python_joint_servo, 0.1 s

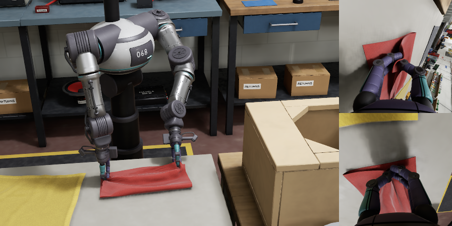R joints 127 32 -17 102 -13 -19 -151, 283 -360 915, 1 0 -100, -62 79 -1, 0, tips 0 -5 95, 8 -3 94, -8 -2 96. L joints 75 -21 66 43 52 25 53, 423 -193 924, 54 -54 -64, 45 -46 77, 0, tips 0 3 93, 8 5 94, -8 4 95. Torso joints 404. Camera 1204 -1132 1760, -57 67 -47, 77 64 -2
right.servo_j([2.219, 0.554, -0.291, 1.783, -0.231, -0.330, -2.631])
right.gripper.move(0.000)
right.move_thumb(0.000, -0.005, 0.095)
right.move_index(0.008, -0.003, 0.094)
right.move_middle(-0.008, -0.002, 0.096)
left.servo_j([1.308, -0.362, 1.148, 0.758, 0.908, 0.430, 0.926])
left.gripper.move(0.000)
left.move_thumb(0.000, 0.003, 0.093)
left.move_index(0.008, 0.005, 0.094)
left.move_middle(-0.008, 0.004, 0.095)
torso.move(0.404)

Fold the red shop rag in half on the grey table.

right.servo_j([2.219, 0.555, -0.291, 1.783, -0.231, -0.330, -2.632])
right.move_thumb(0.000, 0.024, 0.068)
right.move_index(0.008, -0.023, 0.078)
right.move_middle(-0.008, -0.025, 0.076)
left.servo_j([1.325, -0.301, 1.162, 0.896, 0.780, 0.478, 1.055])
left.move_thumb(0.000, -0.021, 0.071)
left.move_index(0.008, 0.024, 0.077)
left.move_middle(-0.008, 0.024, 0.077)
